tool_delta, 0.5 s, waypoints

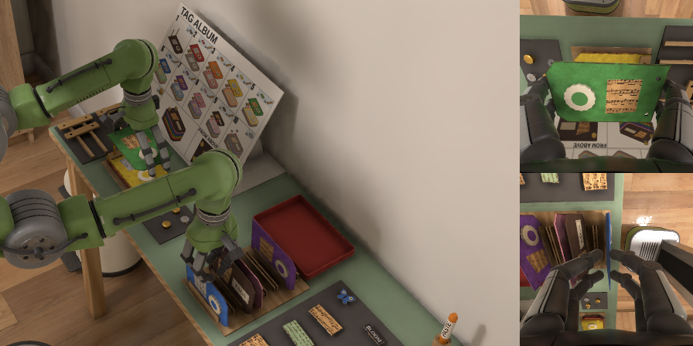R -9 1115 884, -1 100 0, -81 0 -59, 8, tips 18 -12 146, 18 12 146, -18 12 146, -18 -12 146. L -184 1148 1243, 1 100 1, -58 0 81, 126, tips 18 83 141, 18 -82 141, -18 -83 141, -18 83 141. Base. Camera 1239, 5 70 72, 100 -8 0

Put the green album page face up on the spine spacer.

R499501499500500500499t500501500i500500500m500499500r500500500 L501509522500501500500t500497502i500506503m500505503r500494503 B500500500
